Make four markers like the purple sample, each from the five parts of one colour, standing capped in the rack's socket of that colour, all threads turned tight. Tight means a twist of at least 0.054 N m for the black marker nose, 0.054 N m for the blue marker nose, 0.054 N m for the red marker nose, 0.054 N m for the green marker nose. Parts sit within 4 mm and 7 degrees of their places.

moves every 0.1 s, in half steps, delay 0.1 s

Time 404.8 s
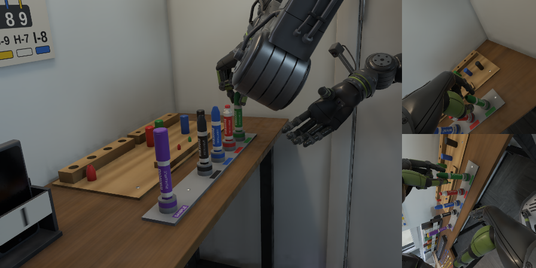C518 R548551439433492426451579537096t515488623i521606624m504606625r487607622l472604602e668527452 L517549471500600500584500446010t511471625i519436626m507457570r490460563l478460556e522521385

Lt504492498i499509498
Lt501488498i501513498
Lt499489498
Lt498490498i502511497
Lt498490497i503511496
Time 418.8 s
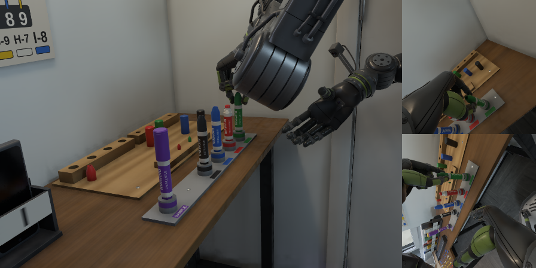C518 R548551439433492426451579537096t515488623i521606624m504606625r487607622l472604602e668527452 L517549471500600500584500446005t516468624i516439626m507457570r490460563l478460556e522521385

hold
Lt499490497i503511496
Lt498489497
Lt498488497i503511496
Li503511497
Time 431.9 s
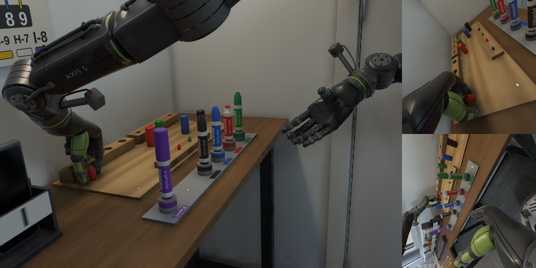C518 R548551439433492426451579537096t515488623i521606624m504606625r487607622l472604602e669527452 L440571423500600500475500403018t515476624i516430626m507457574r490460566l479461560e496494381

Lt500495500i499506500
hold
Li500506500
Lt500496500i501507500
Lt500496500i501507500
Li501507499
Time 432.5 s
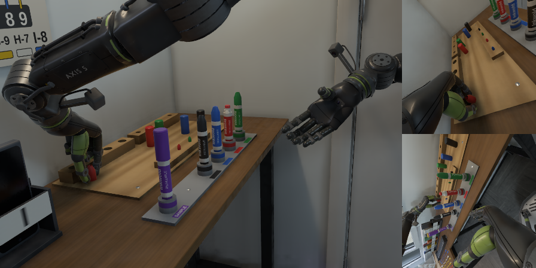C518 R548551439433492426451579537096t515488623i521606624m504606625r487607622l472604602e668527452 L440571423500600500475500403010t515471624i515437626m507457574r490460566l479461560e496494380

Lt500501500i500503499
Lt501496499i501506498m500500499r500500499l500500499
Lt501490497i502509497m500500497r500500497l501500497
Lt501489497i502510497
Lt501489497m500500497r500500497l501500497
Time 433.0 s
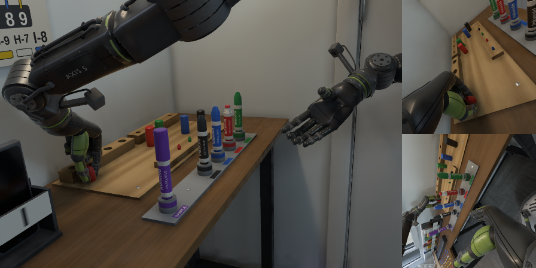C518 R548551439433492426451579537096t515488623i521606624m504606625r487607622l472604602e668527452 L440571423500600500475500403006t515470624i516441625m507457572r490460564l479461558e496494380

Lm500500497r500500497l500500497
Lm500500497
Lm500500497r500500497l500500498
Lm500500497r500500497l500499498
hold
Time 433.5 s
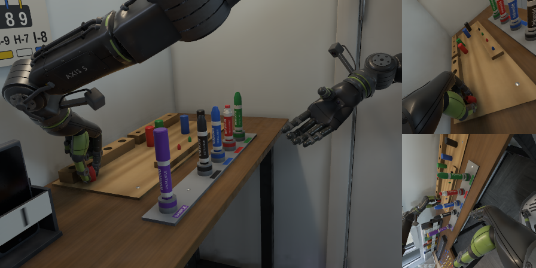C518 R548551439433492426451579537096t515488623i521606624m504606625r487607622l472604602e668527452 L440571423500600500475500403006t515469624i516441626m507456568r490460560l479461554e496494380

Lm500500497r500499498l500499498
hold
hold
Lm500499498r499499498l500499499
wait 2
L504490500r500498499
L504482498
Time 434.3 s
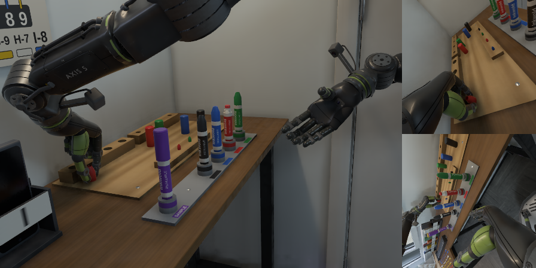C518 R548551439433492426451579537096t515488623i521606624m504606625r487607622l472604602e669527452 L440571424500600500475500403006t515469624i516441626m507455563r490458556l478458551e496494380

L504474498
L503468501
L503464501500494500500
L502462499500488500500e501488456
L504460498500486500500
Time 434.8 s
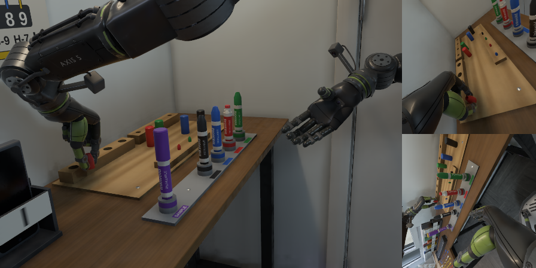C518 R548551439433492426451579537096t515488623i521606624m504606625r487607622l472604602e669527452 L440564423500600500478500402006t515469624i516441626m507455563r490457556l478458551e496494373

L506458499500484500500
L516456506500482500500
L529458511500480500500
L542468517500478500500
L548476521502478499500
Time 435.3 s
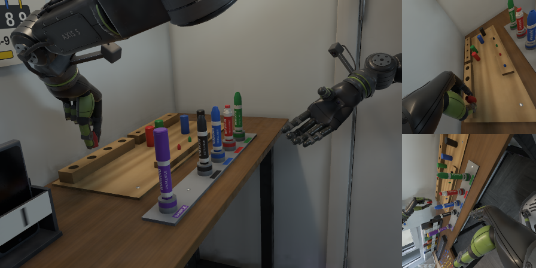C518 R548551439433492426451579537096t515488623i521606624m504606625r487607622l472604602e669527452 L444553425499600499495499400006t515469624i516441626m507455563r490457556l478458551e498489359

L552480523502478499500
L554482524500476500500
L558484527500474500500
L558484529502474499500
L560484528502474499500
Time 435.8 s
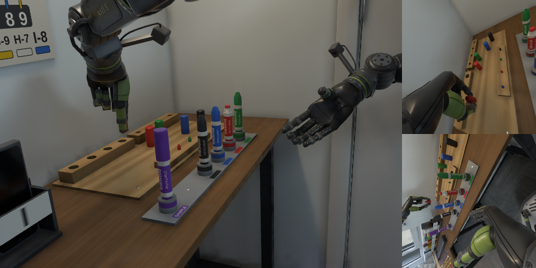C518 R548551439433492426451579537096t515488623i521606624m504606625r487607622l472604602e669527452 L458549431499600500518500402006t515469624i516441626m507455563r490457556l478458551e501484347

L563482529499472498500
L565482529499472498500t502490497
L562482528500472500500
L562484528500472500500
L563484529500474500500
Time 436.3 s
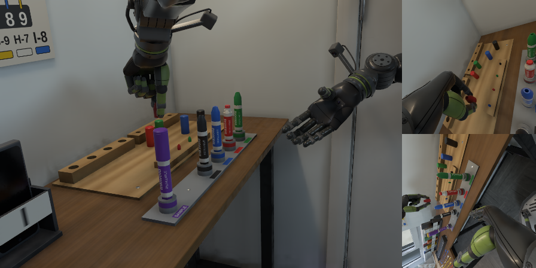C518 R548551439433492426451579537096t515488623i521606624m504606625r487607622l472604602e669527452 L475545439499600500542500409006t516469624i516441626m507455563r490457556l478458551e502483344

L560484528500474500500
L558482527500472500500
L558484527499474498500
L557488525499476498500
L556492524500476500500
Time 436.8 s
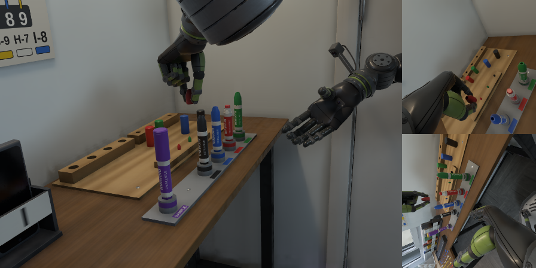C518 R548551439433492426451579537096t515488623i521606624m504606625r487607622l472604602e668527452 L491541446500600500563500423006t516469624i516441626m507455563r490457556l478458551e505494350

L554494524500476500500
L552496523500478500500
L547498523498480501500
L544502520498482501500
L538506516500484500500
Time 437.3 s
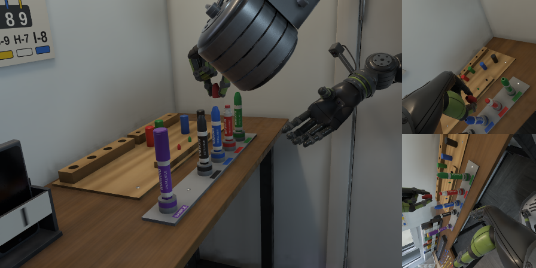C518 R548551439433492426451579537096t515488623i521606624m504606625r487607622l472604602e668527452 L505540452500600500578500438006t516469624i516441626m507455563r490457556l478458551e511508362

L532514512500486500500
L524518511498488501500
L514512507
L503504503500498500500
L500500500
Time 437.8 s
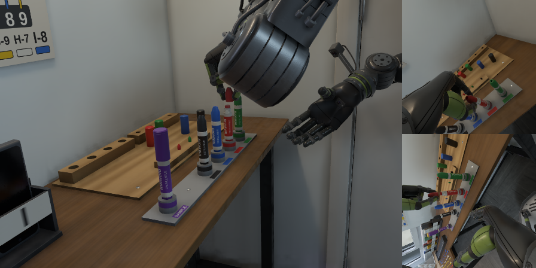C518 R548551439433492426451579537096t515488623i521606624m504606625r487607622l472604602e668527452 L511543455500600500584500446006t516469624i516441626m507455563r490457556l478458551e517515369

hold
hold
L501498502498500501500
hold
L498500501497500503500
L497502499
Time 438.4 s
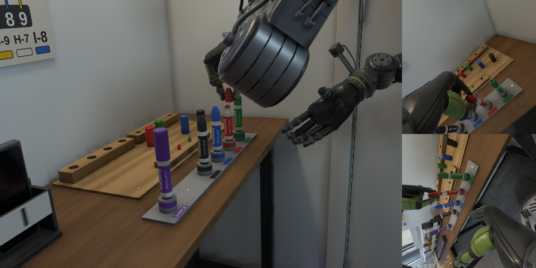C518 R548551439433492426451579537096t515488623i521606624m504606625r487607622l472604602e668527452 L511543455499600499584500446006t516469624i516441626m507455563r490457556l478458551e517515370

L498502501496500502500
L498500501
hold
hold
L501500502501500502500
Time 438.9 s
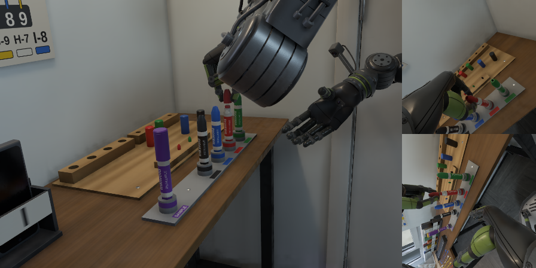C518 R548551439433492426451579537096t515488623i521606624m504606625r487607622l472604602e668527452 L510544455498600497584500446006t516469624i516441626m507455563r490457556l478458551e516515370

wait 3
L500498500
hold
hold
L500500500
L498502501
Le494496501
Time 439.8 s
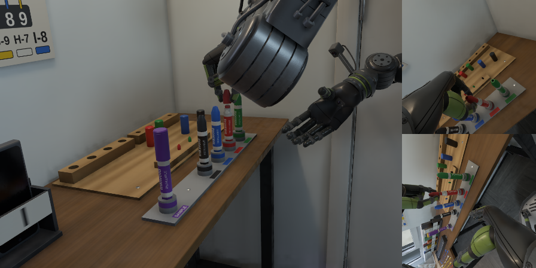C518 R548551439433492426451579537096t515488623i521606624m504606625r487607622l472604602e668527452 L510544455497600497584501446006t516469624i516441626m507455563r490457556l478458551e516515370

L501502502
L503502501
L504502500
L503502501
L501504502
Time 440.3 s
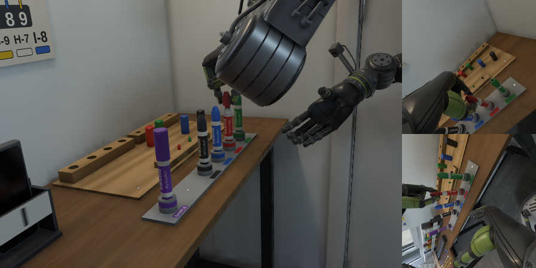C518 R548551439433492426451579537096t515488623i521606624m504606625r487607622l472604602e668527452 L509545455497600497584501446006t516469624i516441626m507455563r490457556l478458551e516515370

L501504502
L503504501t500491498
L502504499
L502504499
L501504502
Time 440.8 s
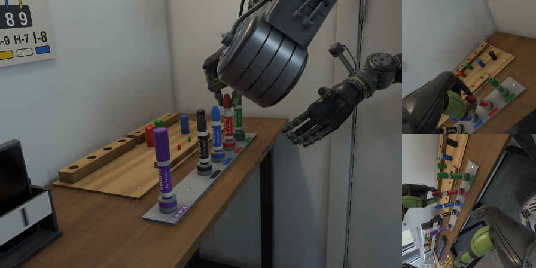C518 R548551439433492426451579537096t515488623i521606624m504606625r487607622l472604602e668527452 L509547455497600497584501446006t516469624i516441626m507455563r490457556l478458551e517515369

L501504502
L503504501
L502504499
L502504499
hold
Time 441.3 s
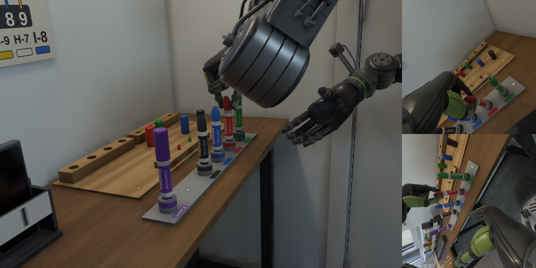C518 R548551439433492426451579537096t515488623i521606624m504606625r487607622l472604602e668527452 L510548455497600497584501446006t515469624i516441626m507455563r490457556l478458551e517515369

hold
Lt501493498i501507498
Lt500498499i500503499
Lt500501500i500499500
Lt500503500i500497500
Lt500504500i500496500
hold
Lt500501500i499496500m500500502r500502502l500501501
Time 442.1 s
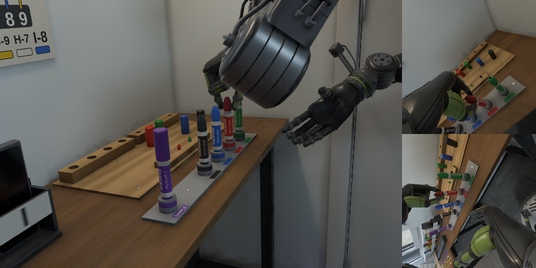C518 R548551439433492426451579537096t515488623i521606624m504606625r487607622l472604602e668527452 L510548455497600497584501446010t515472624i516438626m507455563r490457556l478458551e517515369

Lt500499500m500503504r500501504l501503503
Lm500501507r500502507l501502505
L503500501501500497500m500500504l500501503
Lm500500503r500500504l500500502
L503500501503500497500m500500502r500500502l500500502
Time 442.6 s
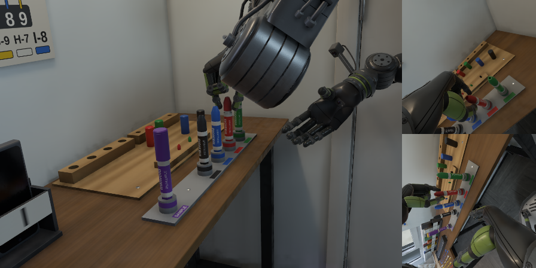C518 R548551439433492426451579537096t515488623i521606624m504606625r487607622l472604602e668527452 L510549455498600498584500446012t515473624i515434626m507457569r490459562l479461555e517515369

L503500501r500500502
L503500501502500499500m499500502
Lm499500502r500500502l500500502
Lm500500502r500501501
Lm500500502r500501501
Lt500496500i500506500m500499502
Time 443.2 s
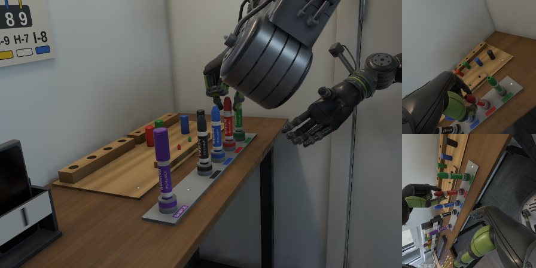C518 R548551439433492426451579537096t515488623i521606624m504606625r487607622l472604602e668527452 L510549455500600499584500446012t515473624i515434626m506457573r490459566l478461559e517515368

hold
Li500506499
Lt500496500i501507499
Lt500498500i501505499
Lt500493498i501508498m500500497r500500498l501500498
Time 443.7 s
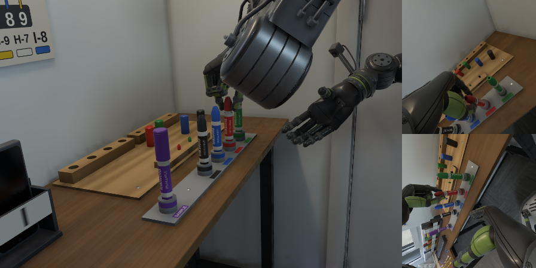C518 R548551439433492426451579537096t515488623i521606624m504606625r487607622l472604602e668527452 L510549455500600499584500446007t515470625i516440626m506456574r490460566l478461559e517515368

L502498499t500491497i501508497r500500497
Lt500489497i501509497m500500497r500500497l501499497
Lm500500497r500500497
Lt501490498m500500497r500500497l500500498
Lt501491498m500500497r500500497l500500498
